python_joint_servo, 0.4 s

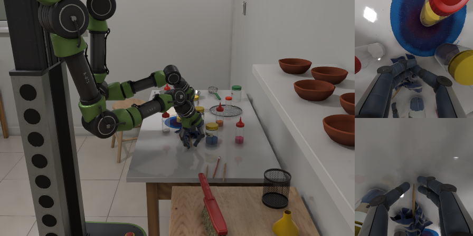R joints -44 8 91 -20 -62 -143, 459 113 23, 0 8 -100, -98 -21 -1, 14, tips 0 -16 145, 12 15 147, -12 15 147. L joints 13 -14 120 -12 -68 -161, 422 322 61, 0 0 -100, 86 52 0, 0, tips 0 2 141, 12 -3 143, -12 -7 145. Torso joints 618. Base. Camera 507 -1347 728, -7 93 -37, 100 7 -1
right.servo_j([-0.773, 0.134, 1.582, -0.343, -1.081, -2.492])
right.gripper.move(0.014)
right.move_thumb(0.000, -0.016, 0.145)
right.move_index(0.012, 0.015, 0.147)
right.move_middle(-0.012, 0.015, 0.147)
left.servo_j([0.225, -0.237, 2.089, -0.216, -1.188, -2.810])
left.gripper.move(0.000)
left.move_thumb(0.000, 0.002, 0.141)
left.move_index(0.012, -0.003, 0.143)
left.move_middle(-0.012, -0.007, 0.145)
torso.move(0.618)
base.move(0.000, 0.000, 0.000)

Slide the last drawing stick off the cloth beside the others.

right.servo_j([-0.830, 0.186, 1.531, -0.454, -1.163, -2.402])
right.move_index(0.012, 0.015, 0.146)
right.move_middle(-0.012, 0.015, 0.146)
left.move_thumb(0.000, -0.010, 0.135)
left.move_index(0.012, 0.007, 0.139)
left.move_middle(-0.012, 0.008, 0.138)
